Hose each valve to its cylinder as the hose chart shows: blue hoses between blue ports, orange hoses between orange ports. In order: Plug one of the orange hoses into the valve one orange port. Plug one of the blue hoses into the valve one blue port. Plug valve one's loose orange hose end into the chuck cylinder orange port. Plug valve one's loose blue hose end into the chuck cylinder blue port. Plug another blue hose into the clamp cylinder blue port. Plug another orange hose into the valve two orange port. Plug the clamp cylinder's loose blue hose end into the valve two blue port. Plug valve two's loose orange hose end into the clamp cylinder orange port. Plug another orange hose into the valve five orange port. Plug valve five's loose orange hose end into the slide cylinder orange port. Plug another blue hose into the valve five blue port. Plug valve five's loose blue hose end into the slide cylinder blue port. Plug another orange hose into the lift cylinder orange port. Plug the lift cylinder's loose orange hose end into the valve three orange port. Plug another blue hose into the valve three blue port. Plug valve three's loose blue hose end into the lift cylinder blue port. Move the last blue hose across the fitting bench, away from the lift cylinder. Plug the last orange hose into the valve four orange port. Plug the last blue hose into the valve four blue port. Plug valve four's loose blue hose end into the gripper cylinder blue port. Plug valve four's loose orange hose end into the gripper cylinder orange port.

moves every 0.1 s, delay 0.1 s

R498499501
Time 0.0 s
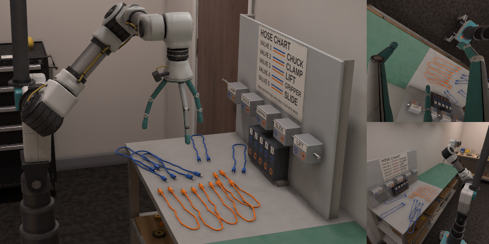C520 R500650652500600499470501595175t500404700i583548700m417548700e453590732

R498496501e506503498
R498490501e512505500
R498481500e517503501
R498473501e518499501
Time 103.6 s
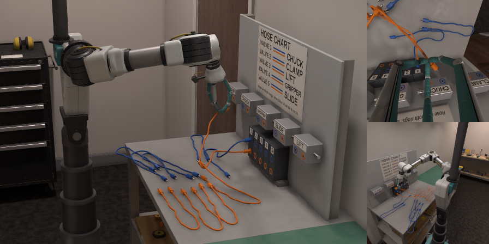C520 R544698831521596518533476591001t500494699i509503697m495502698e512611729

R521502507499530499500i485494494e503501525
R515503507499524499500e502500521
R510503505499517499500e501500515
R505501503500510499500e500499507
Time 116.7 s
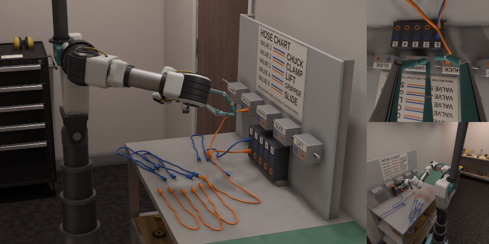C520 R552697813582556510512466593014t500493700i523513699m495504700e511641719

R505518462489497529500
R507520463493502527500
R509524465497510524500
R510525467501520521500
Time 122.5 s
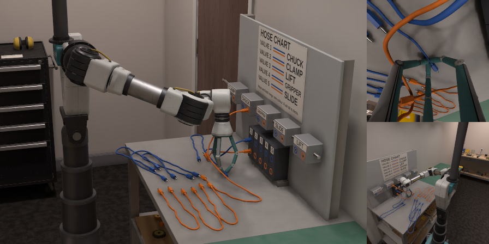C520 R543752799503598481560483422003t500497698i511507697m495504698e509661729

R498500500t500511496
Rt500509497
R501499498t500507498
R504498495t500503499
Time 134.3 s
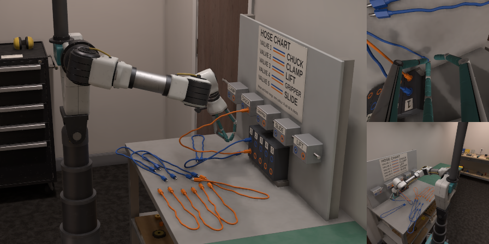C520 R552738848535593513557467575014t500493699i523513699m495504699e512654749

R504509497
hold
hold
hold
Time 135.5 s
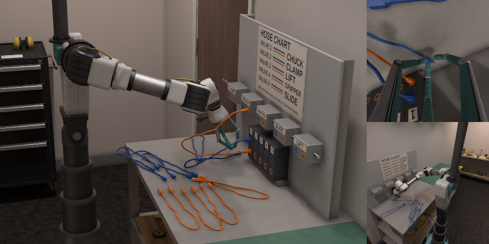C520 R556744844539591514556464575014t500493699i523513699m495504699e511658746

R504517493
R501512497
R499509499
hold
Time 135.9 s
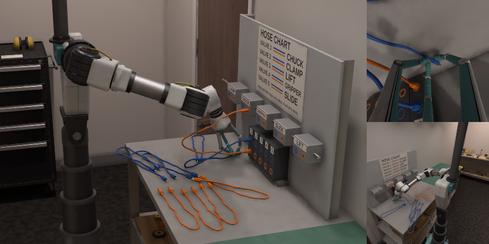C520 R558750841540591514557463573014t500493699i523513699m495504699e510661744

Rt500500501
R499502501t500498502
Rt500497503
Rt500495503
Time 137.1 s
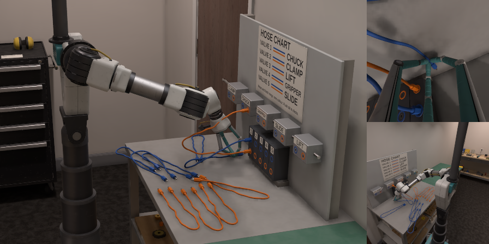C520 R558751841540590515557463573002t500496697i511507697m496504698e510662744

Rt500503500
hold
Rt500505500
Rt500508499i486491494
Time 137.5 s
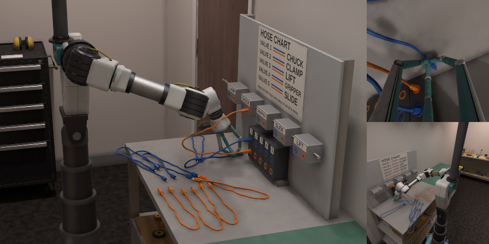C520 R558751841540590515557463573002t500496698i511507697m496504698e510662744

Rt500510498
Rt500511497
Rt500512495
R499500501t500512494
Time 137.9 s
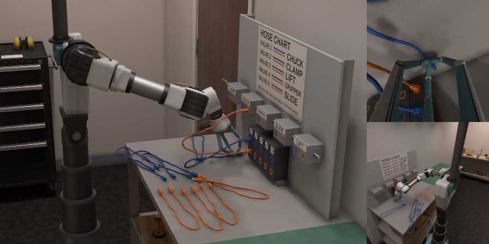C520 R558751841540590515557463573002t500498699i510508697m495505698e510662744

R498498502t500506497
R496494505t500502498
R491486508499501500500t500501499e503492505
R486477512e504488507
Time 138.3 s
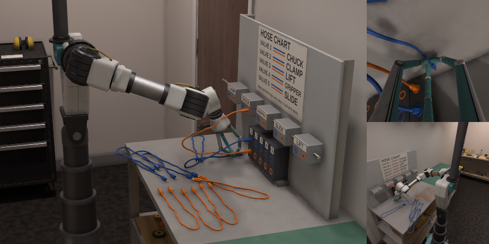C520 R557751842540591515557463573002t500496698i510506697m495504698e510662744

R480467515500501500500e505485507
R476460516500501500500i486492494e505482508
R474453514500502500500i486492494
R473448512i486492494
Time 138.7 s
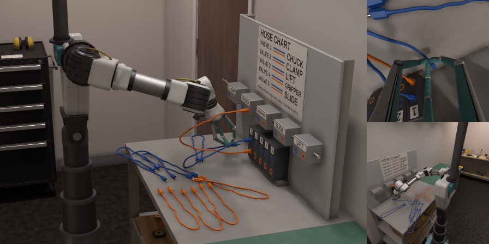C520 R551740847540591514558463573002t500494699i509505697m495503698e511657747

R476442507
R479437503500501500500
R484435498e506467495
R488436494499502500500e505466494
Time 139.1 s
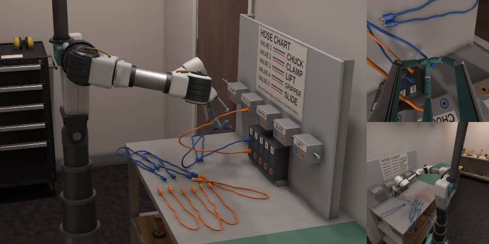C520 R543720849541590514559463572002t500494699i509505697m495503698e513649748

R496442491i486492494e504468492
R502450490e503472492
R511466494500501500500
R516482499500501500500
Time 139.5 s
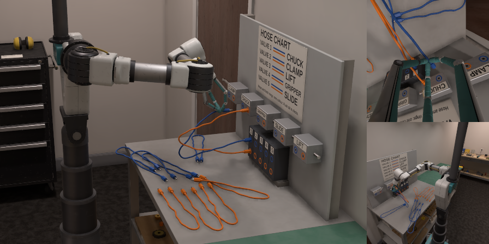C520 R542701846541590513560463571002t500494699i509505697m495502698e515638745

R517494503
R514500504499501500500
R507501503
R502501502
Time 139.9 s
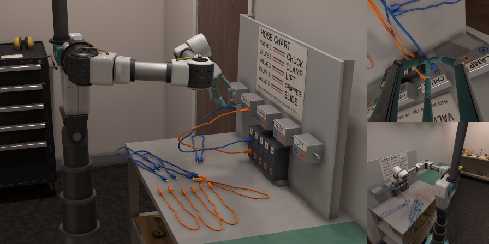C520 R548699846541591512561463570002t500494699i509504697m495502698e515636745

hold
hold
hold
hold
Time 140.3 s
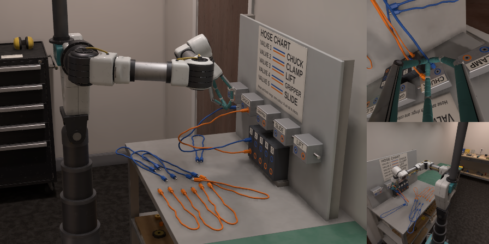C520 R549699846541591512561463570002t500494699i509504697m495502698e515636746

hold
hold
hold
hold
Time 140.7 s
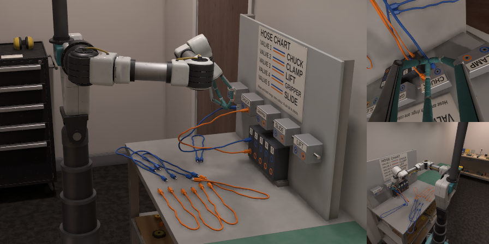C520 R549699846541591512561463570002t500494699i509504697m495502698e515636746

hold
R502498502501500499500
R505497503
R508497504502500498500
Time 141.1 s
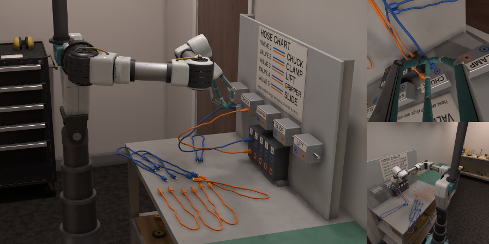C520 R549699846541590512561463570002t500494699i509504697m495502698e515636746

R508497505501500497500
hold
hold
R499498501
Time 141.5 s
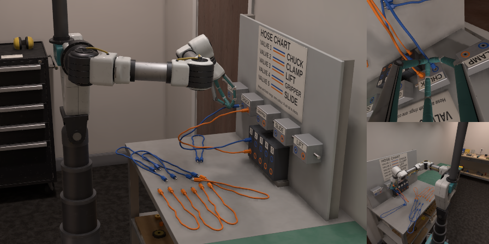C520 R552698847543589513560461570002t500494699i509504697m495502698e515636746

hold
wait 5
R501500501
R502501501
R503501501
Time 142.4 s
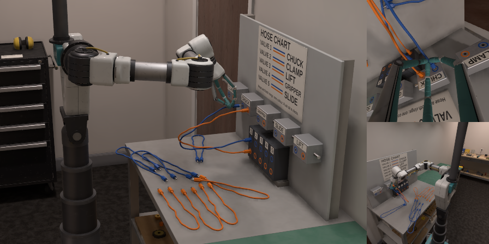C520 R552698847544589513560460570002t500494699i509504697m495502698e515636746

R502501501
R502501501
R502501501i485493494
R503500502
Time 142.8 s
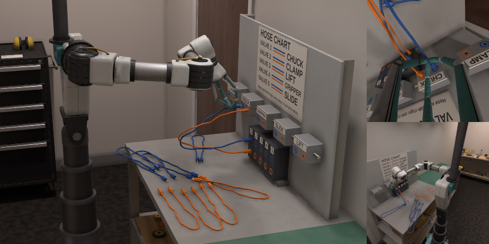C520 R553699848544589513560460570002t500493699i509504697m495502698e515637747

R504498502
R505497502
R506496502
R507496502
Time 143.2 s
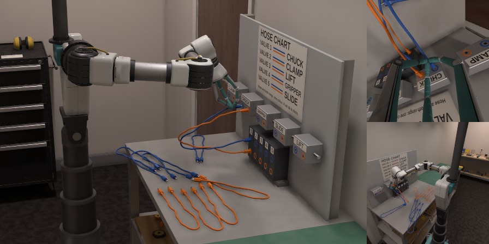C520 R555699848543589513560461570002t500492699i509503697m495501698e515637747

R507497503i485494493
R506498502i484494493
Rm509499497
Ri483497493m513499495
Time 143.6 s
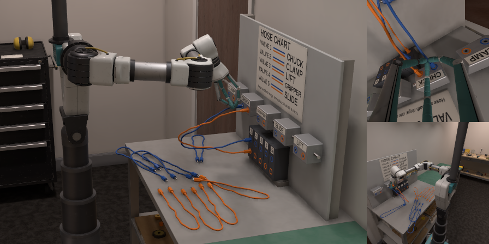C520 R556699848543589513560461570003t500491699i509501697m495500698e515636748

Ri481499493m517499493
Rm519500493
R502499502500500498500t500495500i502506503m492507503
R500500501500498494500t500490500i505509504m486511503
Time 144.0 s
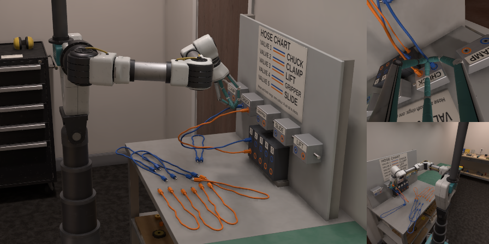C520 R556699848543589513560461570002t500491700i510502697m496500697e515636748

R498502501501495487500t500490500i506510504m484512503
R494504500500491479500t500496500i506506502m483514504e500506488
R490507500499488472500i501500500m494505502
R487506500498487467500t500502500i499498499m503498500
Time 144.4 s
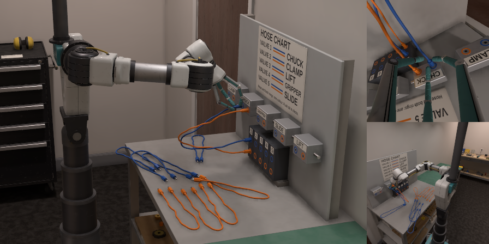C520 R557699848556581516548452573028t500481700i516511701m480513700e515638745

R487508500497488466500i499497499m505496499
R489507500497489465500
R491507501496491465500e497519507
R492507501495492464500m501499500e497517513
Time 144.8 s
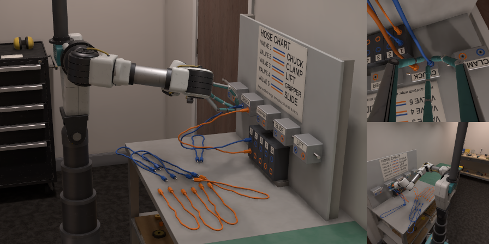C520 R555700848581554523515442580022t500483700i515508700m485509700e514643744

R493507501494493465500e496517518
R494506500494495469500
R495504500496497476500e495521511
R497502500498498485500e496516505
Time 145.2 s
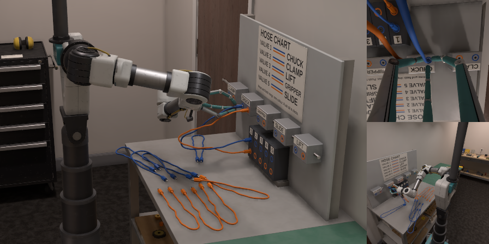C520 R554700849594521528487448584021t500483700i515508700m485508700e513649749

hold
hold
hold
hold
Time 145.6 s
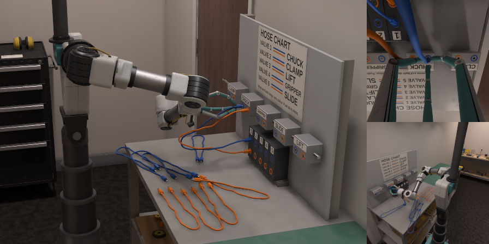C520 R554700849595512529481450585021t500483700i515508700m485508700e512653751

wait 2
Rt500508500i491495500m508495500
hold
Rt500508500i492496500m507496500
Rt500504500
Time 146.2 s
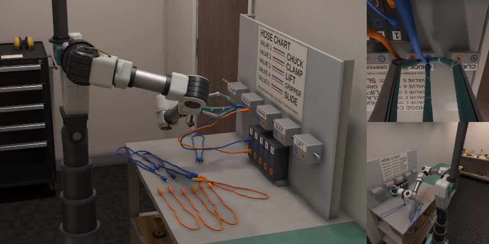C520 R554700849595513529481450585006t500490700i508504700m492504700e512653751

hold
hold
hold
hold
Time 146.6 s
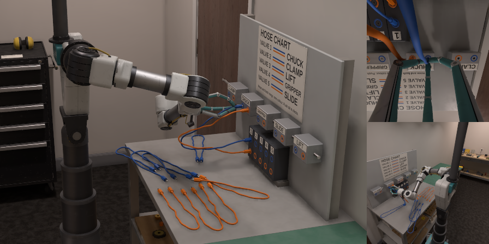C520 R554700848595513529481450585005t500491700i508505701m493504700e512653751

hold
R502498502
R505498503499500499500
R509497504
R512498503m502499499
R514498503t500504499i495497498m503498499
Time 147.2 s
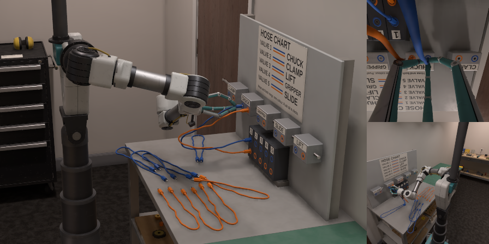C520 R555700849595512528481451585004t500491700i509505701m494504699e512653751

R515498502t500506498i491496496m503498500
R517498501500501500500t500509497i488495495m501499502
R518499501t500511496i485494494m502499502
Rt500513496i484494494m502498502
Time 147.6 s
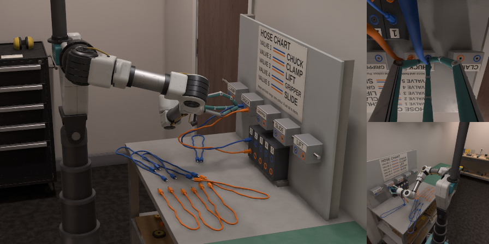C520 R557700849595512529481451585003t500492700i510504700m496503698e512653751

R514500501
hold
hold
R509500501
R503501500e501497501
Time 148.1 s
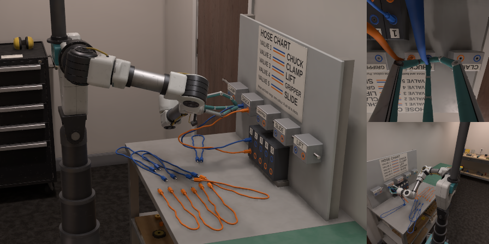C520 R557699849595512529481451585003t500493700i510505700m496503698e512653750

R498501500e500500502
R494501500e500501502
R493501501
Rt500499500m498497501
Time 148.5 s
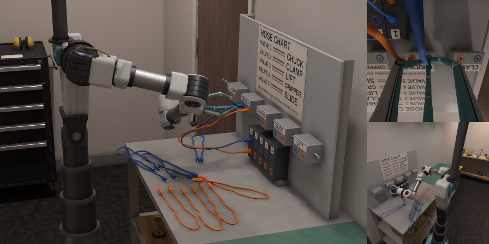C520 R557700849595512528481451585003t500494700i509507700m495505700e512653751

Rt500498499i484493494m497496500
Rm498494499
Rt500502498m502495498
Rt500505498i489495495m507496496
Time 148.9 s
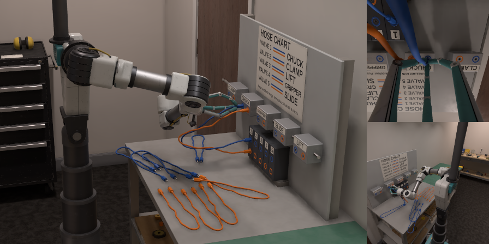C520 R556700849595512528481451585005t500490700i503505699m490502701e512653751

Rt500508498m510498495
hold
hold
hold
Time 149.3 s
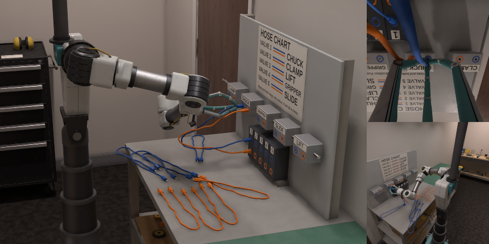C520 R556700849595512528481451585004t500492699i503506699m491503700e512653751

Rt500503500i506503498m507500500
Rt500504500m511499500
Rt500505500i507503498m511500500
Rt500505499i510505501m511497498
Rt500504498i512507502m510495495
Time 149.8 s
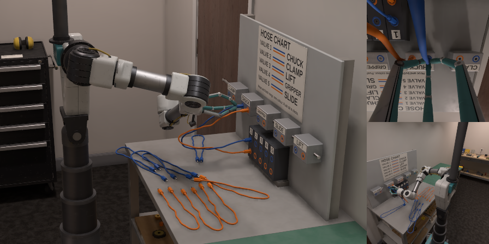C520 R556700849595512528482451585005t500494700i509509697m495505702e512653751

Rt500503497m505495496
Rt500502497m500495497
Rt500501497m498494497
Rt500501498m498493497
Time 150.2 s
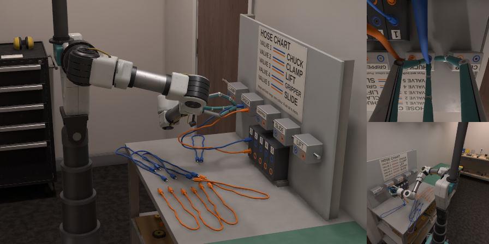C520 R556700849595512528482451585013t500494699i520516699m495505700e512653751

Rt500500501
Ri501499501m501501501
Ri502498501m502503501
hold
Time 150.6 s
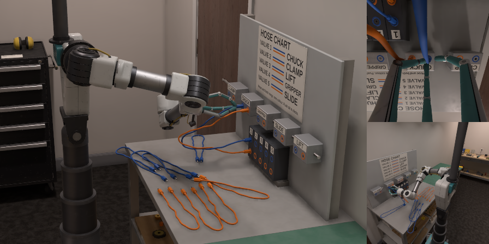C520 R556700849595512528481451585015t500493699i521516699m492501699e512653751

Rt500501500i501498500
hold
Rm501500500
R499498500
R498496498
R496490496501499500500
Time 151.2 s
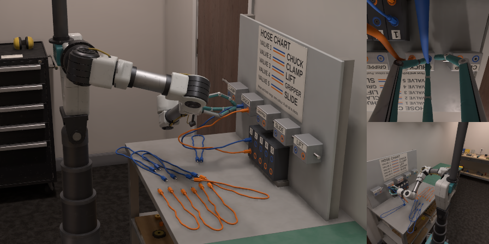C520 R556700849595512528481451585014t500493699i523513700m494503700e512653751

R492485495501500500500
R485481496500502503500
R476481498498505507500e501493505
R467487503495508514500e500495514
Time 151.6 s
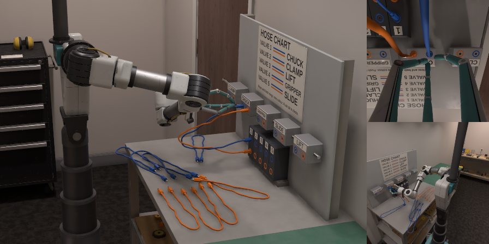C520 R553696847595514527483450585014t500493699i523513700m494503700e513652749

R459495506491509520500
R455505510485506525500
R454512512479501529500
R458517514476494530500e498494520
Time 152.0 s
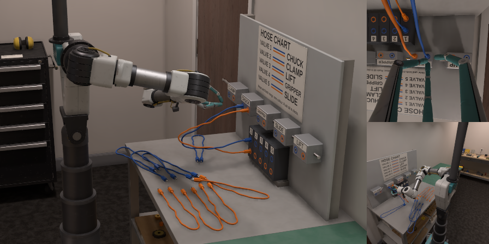C520 R539697848591539516501459591014t500494699i523513700m494503700e512651756

R462521516475489530500e500490515
R466525518477486530500e499491515
R469529520479485530500e498495514
R473531519484489530500
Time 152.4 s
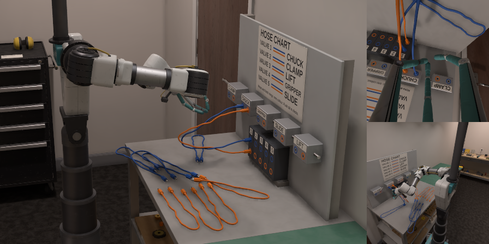C520 R525707853569572510499487599014t500494699i523513700m494503700e512649762

R478532516488495528500
R486532508494507525500
R492531502499518521500
R497528497504528515500
